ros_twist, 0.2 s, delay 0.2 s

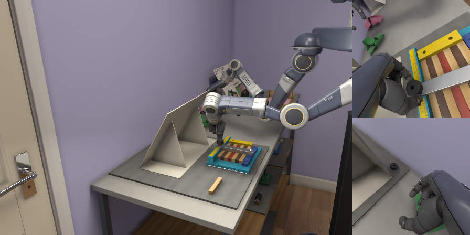R 421 -487 164, 11 24 -97, 91 -42 0, 26, tips 15 18 125, 15 75 125, 6 43 74, -10 40 66, -21 39 60. L 490 -185 82, 0 0 -100, 49 87 0, 14, tips 17 -26 124, 15 -66 125, 6 -45 63, -10 -41 57, -22 -41 52. Base. Camera 903 924 596, -18 -93 -32, -98 20 -4

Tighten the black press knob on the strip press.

right_twist: {linear: {x: 0.000, y: 0.000, z: 0.000}, angular: {x: 0.00, y: 0.00, z: 0.00}}
right_gripper: {position: 0.027}
right_thumb: {thumb_x: 0.000, thumb_y: 0.000, thumb_z: 0.000}
right_index: {index_x: 0.000, index_y: 0.000, index_z: 0.000}
right_middle: {middle_x: 0.000, middle_y: 0.000, middle_z: 0.000}
right_ring: {ring_x: 0.000, ring_y: 0.000, ring_z: 0.000}
right_little: {little_x: 0.000, little_y: 0.000, little_z: 0.000}
left_twist: {linear: {x: 0.000, y: 0.000, z: 0.000}, angular: {x: 0.00, y: 0.00, z: 0.00}}
left_gripper: {position: 0.000}
left_thumb: {thumb_x: 0.000, thumb_y: 0.000, thumb_z: 0.000}
left_index: {index_x: 0.000, index_y: 0.000, index_z: 0.000}
left_middle: {middle_x: 0.000, middle_y: 0.000, middle_z: 0.000}
left_ring: {ring_x: 0.000, ring_y: 0.000, ring_z: 0.000}
left_little: {little_x: 0.000, little_y: 0.000, little_z: 0.000}
cmd_vel: {linear: {x: 0.000, y: 0.000}, angular: {z: 0.00}}
